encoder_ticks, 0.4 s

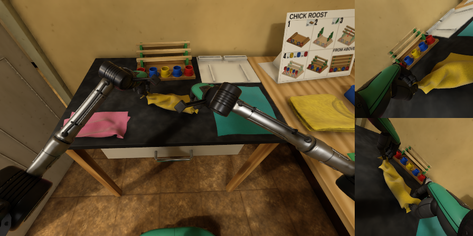R joints 47 41 -54 116 16 -70 50, 545 -98 867, 24 0 -97, 96 18 24, 0, tips 18 45 122, 25 55 126, 4 50 124, -12 47 122, -28 49 109. L joints 45 21 -36 92 20 -68 27, 630 97 860, 15 -5 -99, -97 18 -16, 0, tips 17 -48 120, 21 -60 126, 4 -53 124, -12 -51 122, -28 -53 109. Torso joints 233. Base. Head -3 42. Camera 142 -4 1280, 64 -4 -76, -5 -100 1
2578,2512,1437,3362,2231,1251,2618,0,18,45,122,25,55,126,4,50,124,-12,47,122,-28,49,109,2561,2292,1642,3095,2278,1274,2350,0,17,-48,120,21,-60,126,4,-53,124,-12,-51,122,-28,-53,109,233,0,0,2048,2014,2526

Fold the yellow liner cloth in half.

2504,2557,1392,3438,2109,1289,2680,0,18,66,111,20,37,118,5,45,122,-12,47,122,-27,50,109,2492,2319,1637,3153,2231,1316,2383,0,19,-65,111,20,-42,119,5,-49,122,-12,-52,122,-28,-53,109,234,0,0,2048,2014,2526
